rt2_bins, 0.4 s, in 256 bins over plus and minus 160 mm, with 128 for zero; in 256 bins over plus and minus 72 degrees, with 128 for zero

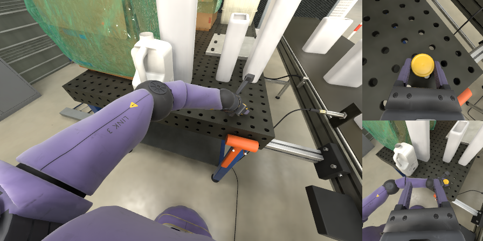R 349 -55 388, 69 53 -50, 61 -79 -1, 45. L 546 -98 18, 62 -49 -62, -62 -79 1, 46. Camera 127 22 378, 60 20 -77, 31 -95 0

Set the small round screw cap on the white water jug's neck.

0 128 128 128 128 128 128 84 127 130 152 128 127 130 117
